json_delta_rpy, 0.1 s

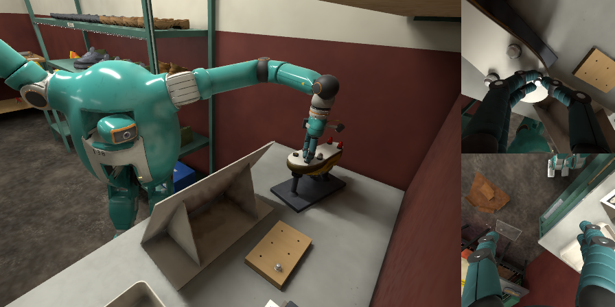R 365 -305 467, 0 0 -100, 0 100 0, 126, tips 0 -75 146, 12 74 147, -12 74 147. L 195 663 198, 0 0 -100, 95 -33 0, 5, tips 0 13 145, 12 -8 145, -12 -10 146. Base. Camera 849 334 600, -86 8 -51, 7 100 4

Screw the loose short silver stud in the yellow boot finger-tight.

{"left": {"rotation": {"roll": 0.1, "pitch": 0.0, "yaw": -11.1}, "grip": 0.00, "middle": {"middle_x": 0.0, "middle_y": -1.1, "middle_z": 0.0}}}
